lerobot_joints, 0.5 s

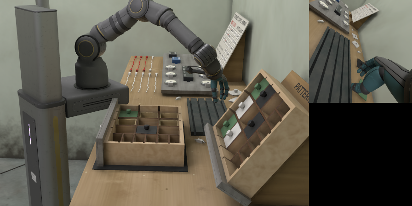R joints 50 47 -25 79 67 65 -114, 364 -418 118, 7 -4 -100, 98 20 6, 30, tips 13 18 104, 18 61 105, 4 61 105. Torso joints 580. Base. Camera -740 -1425 593, 59 74 -32, 79 -62 1
{"j1.pos": 50.0, "j2.pos": 47.0, "j3.pos": -24.7, "j4.pos": 79.3, "j5.pos": 66.8, "j6.pos": 64.6, "j7.pos": -114.5, "grip.pos": 38, "thumb_x.pos": 13.0, "thumb_y.pos": 17.7, "thumb_z.pos": 104.3, "index_x.pos": 17.6, "index_y.pos": 60.7, "index_z.pos": 105.1, "middle_x.pos": 3.5, "middle_y.pos": 60.6, "middle_z.pos": 105.4, "t1.pos": 579.5, "forward.pos": 0.0, "left.pos": 0.0, "turn_left.pos": 0.0}

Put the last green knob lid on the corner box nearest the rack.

{"j1.pos": 48.2, "j2.pos": 62.1, "j3.pos": -25.8, "j4.pos": 58.3, "j5.pos": 71.8, "j6.pos": 50.1, "j7.pos": -89.7, "grip.pos": 38, "thumb_x.pos": 13.1, "thumb_y.pos": 18.0, "thumb_z.pos": 105.1, "index_x.pos": 17.5, "index_y.pos": 60.3, "index_z.pos": 105.9, "middle_x.pos": 3.6, "middle_y.pos": 60.6, "middle_z.pos": 105.4, "t1.pos": 579.5, "forward.pos": 0.2, "left.pos": -0.1, "turn_left.pos": 0.0}
